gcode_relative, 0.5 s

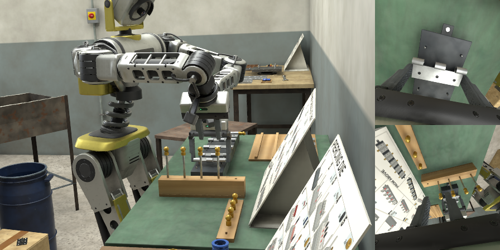R 511 -342 205, -16 50 -85, -96 -29 0, 33. L 377 -72 55, 0 0 -100, -96 -29 0, 100. Base. Camera 1067 -1470 511, -47 86 -22, 88 47 -5

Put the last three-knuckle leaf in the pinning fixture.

T2 G91 G1 X-3.1 Y-1.7 Z-4.1 A0.0 B0.0 C0.0 S91.0
